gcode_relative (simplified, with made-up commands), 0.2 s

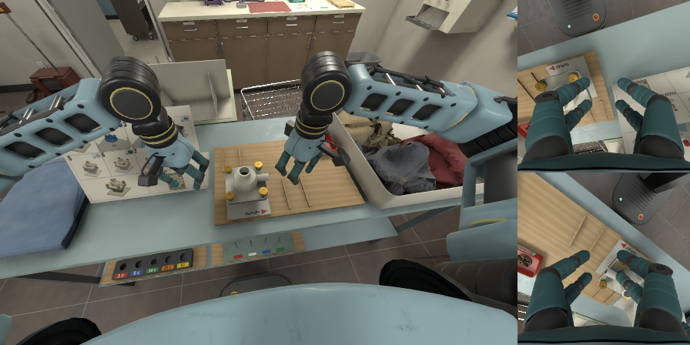R 366 -145 228, 1 0 -100, -57 82 0, 35, tips 19 -26 131, 19 25 131, -19 26 131, -19 -26 131. L 382 125 233, 1 -1 -100, 27 96 0, 36, tips 19 26 131, 19 -26 131, -19 -25 131, -19 26 131. Base. Head -9 54. Camera 125 -11 583, 57 -9 -81, -15 -99 0

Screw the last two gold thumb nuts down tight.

T1 G91 G1 X-0.9 Y-8.2 Z-3.9 A-0.1 B-0.1 C-2.2 S35.8
T2 G91 G1 X-8.1 Y5.4 Z-6.2 A-0.1 B0.2 C-7.1 S36.0
